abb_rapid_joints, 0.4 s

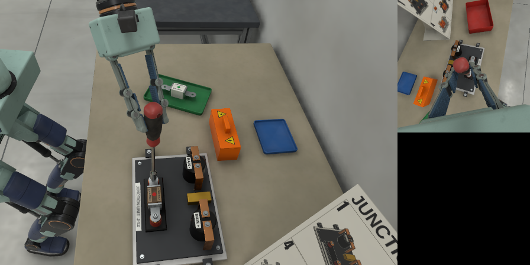R joints -13 5 -29 106 -28 46 53, 503 -239 249, 30 -49 -82, -81 -59 5, 33. Torso joints 297. Camera 555 -620 674, 7 63 -77, 100 0 9
MoveAbsJ [-12.7,5.1,-29.3,105.9,-28.4,46.2,52.9], vmax, fine, tool0;
g_MoveTo 32.5;
Set_torso [296.8];

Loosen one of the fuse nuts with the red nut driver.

MoveAbsJ [-13.4,7.6,-29.6,103.2,-28.7,50.2,59.6], vmax, fine, tool0;
g_MoveTo 0.5;
